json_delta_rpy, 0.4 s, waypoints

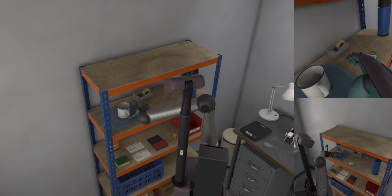R 265 494 420, 37 69 -62, 91 -39 12, 96, tips 15 -25 116, 21 118 117, 4 119 118, -13 119 114, -28 113 96. Camera -1062 102 1429, 81 19 -55, 23 -97 0

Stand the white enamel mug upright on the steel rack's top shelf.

{"arm": {"position": {"x": 5.9, "y": 5.9, "z": -2.0}, "rotation": {"roll": 0.5, "pitch": -0.3, "yaw": 0.1}, "thumb": {"thumb_x": -0.3, "thumb_y": -0.2, "thumb_z": 0.3}, "index": {"index_x": 0.0, "index_y": 0.4, "index_z": 0.0}, "middle": {"middle_x": -0.5, "middle_y": 0.2, "middle_z": -0.1}, "ring": {"ring_x": -0.1, "ring_y": 0.0, "ring_z": 0.0}, "little": {"little_x": -0.8, "little_y": 2.1, "little_z": -2.7}}}
